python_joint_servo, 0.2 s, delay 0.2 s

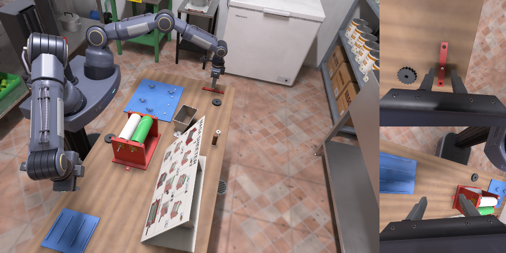R joints 10 35 -56 76 23 90 -83, 354 -492 206, -15 40 -91, -31 85 42, 72. L joints 12 68 -10 38 -11 69 -9, 654 365 49, 0 0 -100, -4 100 0, 36. Torso joints 545. Base. Camera 766 -819 933, -13 67 -73, 96 27 8
right.servo_j([0.177, 0.609, -0.983, 1.326, 0.395, 1.579, -1.444])
right.gripper.move(0.072)
left.servo_j([0.206, 1.186, -0.177, 0.667, -0.187, 1.205, -0.162])
left.gripper.move(0.036)
torso.move(0.545)
base.move(0.000, 0.000, 0.000)

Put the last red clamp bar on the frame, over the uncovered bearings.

left.servo_j([0.224, 1.257, -0.176, 0.619, -0.185, 1.177, -0.164])
